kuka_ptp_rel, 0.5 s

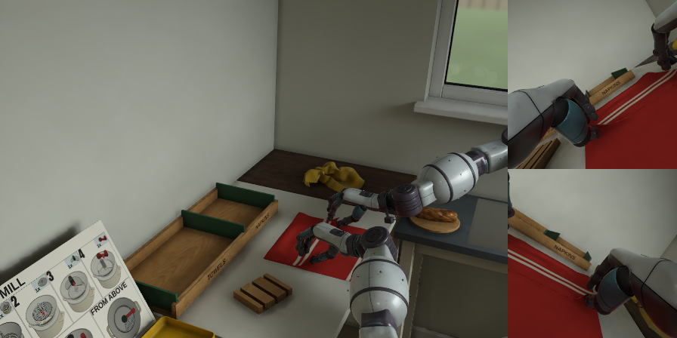R joints -39 124 64 113 13 -53 97, 890 -250 874, 56 -2 -83, 83 -2 56, 16, tips 21 39 154, 30 73 157, 6 78 155. L joints 104 33 -70 110 9 -71 69, 880 -3 875, 56 -7 -83, -82 10 -56, 15, tips 21 -38 153, 30 -72 155, 6 -75 154. Torso joints 255. Base. Camera 342 1371 1803, 43 -81 -41, -88 -48 1

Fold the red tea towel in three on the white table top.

R: PTP_REL {A1 0.85, A2 -0.92, A3 -0.14, A4 1.60, A5 0.51, A6 -0.67, A7 -0.45}
R: GRIP(31.9)
R: SET_thumb({thumb_x -0.1, thumb_y 0.3, thumb_z 0.2})
R: SET_index({index_x 0.0, index_y 1.9, index_z -1.7})
R: SET_middle({middle_x 0.1, middle_y 1.0, middle_z -0.3})
L: PTP_REL {A1 0.04, A2 0.26, A3 0.43, A4 1.62, A5 0.32, A6 -1.43, A7 -0.17}
L: GRIP(32.4)
L: SET_index({index_x -0.1, index_y -4.2, index_z 0.3})
L: SET_middle({middle_x 0.0, middle_y -3.0, middle_z -0.2})
